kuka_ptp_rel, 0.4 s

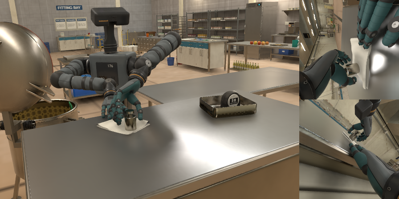R joints 86 -5 -95 93 -158 69 -95, 465 217 1115, 39 22 -90, 78 44 45, 30, tips 55 104 74, 27 143 97, 4 153 102, -18 145 98, -40 123 86. L joints -38 134 24 89 99 -17 -29, 602 328 1204, 54 46 -71, -64 77 0, 58, tips 15 -10 124, 21 -83 126, 4 -84 125, -13 -84 122, -28 -86 109. Torso joints 846. Camera 1368 670 1509, -91 -32 -28, -32 95 -4

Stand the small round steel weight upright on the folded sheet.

R: PTP_REL {A1 1.74, A2 0.44, A3 1.38, A4 0.75, A5 2.08, A6 0.64, A7 -1.04}
R: GRIP(26.5)
L: PTP_REL {A1 3.28, A2 -1.01, A3 3.93, A4 -0.64, A5 4.44, A6 -6.80, A7 -4.92}
